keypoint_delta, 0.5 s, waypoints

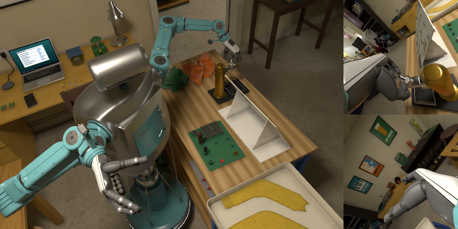R -145 581 318, 99 0 -16, -15 29 -94, 96, tips 15 -12 123, 21 106 124, 4 106 125. L 242 984 1290, 0 100 2, -82 -1 58, 16, tips 17 -25 106, 17 -68 107, 6 -43 73. Base. Camera 1223, -8 73 68, 99 11 0

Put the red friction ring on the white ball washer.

R500500500 L492438440488498497480501501t500500500i500500500m500500500 B500500500
